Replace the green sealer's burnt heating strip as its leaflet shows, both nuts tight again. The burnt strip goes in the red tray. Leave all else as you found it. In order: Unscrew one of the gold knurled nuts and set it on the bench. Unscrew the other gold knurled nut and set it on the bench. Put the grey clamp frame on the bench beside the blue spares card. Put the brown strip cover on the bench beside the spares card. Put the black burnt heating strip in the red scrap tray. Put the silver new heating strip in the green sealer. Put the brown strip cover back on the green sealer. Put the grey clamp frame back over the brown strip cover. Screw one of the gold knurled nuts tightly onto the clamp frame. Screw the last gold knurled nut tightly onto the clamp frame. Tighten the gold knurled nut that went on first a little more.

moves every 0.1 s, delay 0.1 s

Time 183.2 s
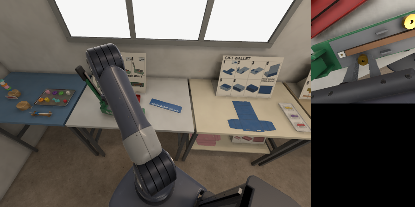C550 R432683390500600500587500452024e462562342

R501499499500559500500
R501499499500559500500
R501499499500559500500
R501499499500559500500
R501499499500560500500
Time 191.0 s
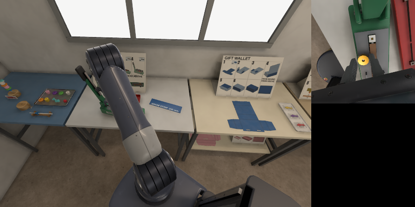C550 R432682390500600500489500599032e462562342

R501499500500445500500
R500500500500444500500
R500500499500445500500
R501499499500444500500
R501499499500444500500
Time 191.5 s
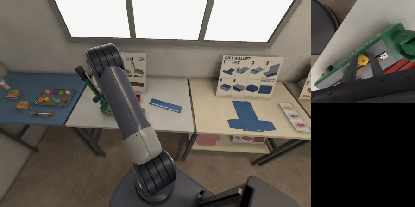C550 R432683390500600500409500541032e462561342

R501499500500443500500
R500500499500444500500
R501499499500444500500
R501499499500444499500
R501499500500444499500
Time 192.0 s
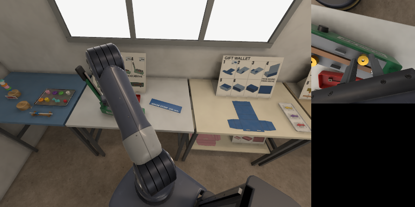C550 R432683390500600500414500449032e462561342

R500500500500444500500
R500500500500447500482
R501499499500467500500
R501499499500488500500
hold
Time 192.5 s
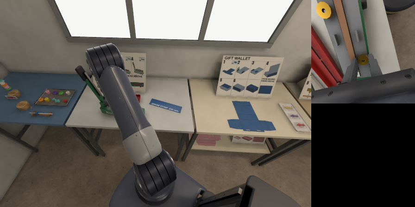C550 R432683390500600500489500401025e462562342

R501499499500504500500
R500499499500524500500
R500499499500546500500
R501499499500556500500
R501499499500557500500
